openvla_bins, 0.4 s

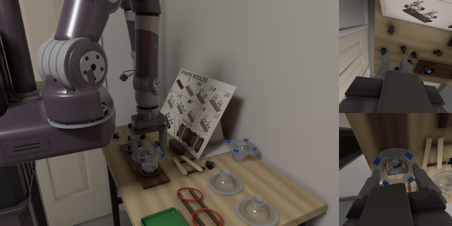R -66 120 777, 0 93 36, 90 -16 40, 85. L -126 -46 1117, 0 94 35, 44 31 -84, 28. Base. Camera 483, -1 -94 -35

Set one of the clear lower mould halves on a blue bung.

128 140 132 127 130 127 203 128 128 128 128 128 128 77 128 128 128
